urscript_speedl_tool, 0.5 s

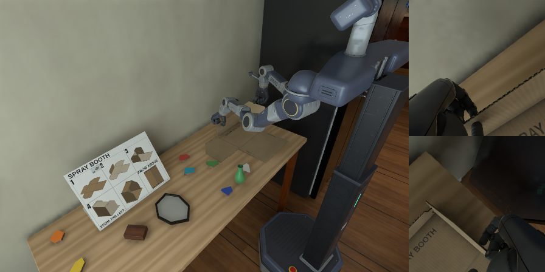R 289 768 1361, -46 76 -46, 44 64 63, 23, tips 17 20 106, 16 74 107, 6 44 75, -10 40 66, -21 39 60. L 51 879 1298, 9 99 -7, 71 -11 -70, 0, tips 18 -36 104, 20 -51 105, 6 -46 60, -10 -43 56, -22 -42 51. Base. Camera 946, -4 59 81, 100 7 0

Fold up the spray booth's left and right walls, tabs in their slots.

speedl(in_tool([-0.076, -0.008, 0.022, -0.66, -0.01, 0.01]), a=5) # right
rq_move(212) # right
set_thumb([0.000, 0.005, 0.000]) # right
set_index([0.001, -0.006, 0.000]) # right
set_middle([0.001, 0.000, -0.008]) # right
set_ring([0.000, 0.000, -0.006]) # right
set_little([-0.001, 0.001, -0.005]) # right
speedl(in_tool([0.000, 0.000, 0.000, 0.00, 0.00, 0.00]), a=5) # left
rq_move(255) # left
set_thumb([0.000, 0.000, 0.000]) # left
set_index([0.000, 0.000, 0.000]) # left
set_middle([0.000, 0.000, 0.000]) # left
set_ring([0.000, 0.000, 0.000]) # left
set_little([0.000, 0.000, 0.000]) # left
set_base([0.000, 0.000, 0.000])
